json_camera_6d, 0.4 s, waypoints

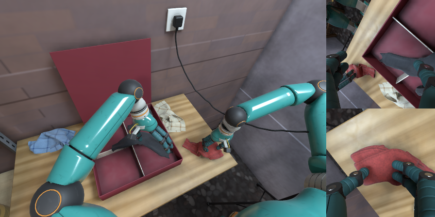R 231 182 742, -11 65 75, -99 -3 -12, 41, tips 0 -30 146, 12 28 147, -12 29 147. L -36 130 601, 25 76 60, -84 -14 53, 120, tips 0 70 145, 12 -68 146, -12 -68 146. Base. Camera 1447, 8 -65 -75
{"right": {"position": [0.231, 0.182, 0.742], "rotation": [0.056, 0.757, -0.651, -0.992, -0.032, -0.123], "gripper": 0.041, "thumb": [0.000, -0.030, 0.146], "index": [0.012, 0.028, 0.147], "middle": [-0.012, 0.029, 0.147]}, "left": {"position": [-0.036, 0.130, 0.601], "rotation": [-0.487, 0.631, -0.603, -0.837, -0.141, 0.529], "gripper": 0.120, "thumb": [0.000, 0.070, 0.145], "index": [0.012, -0.068, 0.146], "middle": [-0.012, -0.068, 0.146]}, "base": [0.000, 0.000, 0.000]}

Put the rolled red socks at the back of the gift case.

{"right": {"position": [0.227, 0.192, 0.757], "rotation": [0.055, 0.760, -0.648, -0.998, 0.037, -0.042], "gripper": 0.041, "thumb": [0.000, -0.030, 0.146], "index": [0.012, 0.028, 0.147], "middle": [-0.012, 0.028, 0.147]}, "left": {"position": [-0.035, 0.130, 0.601], "rotation": [-0.487, 0.632, -0.603, -0.837, -0.141, 0.529], "gripper": 0.120, "thumb": [0.000, 0.069, 0.145], "index": [0.012, -0.067, 0.147], "middle": [-0.012, -0.067, 0.147]}, "base": [0.000, 0.000, 0.000]}
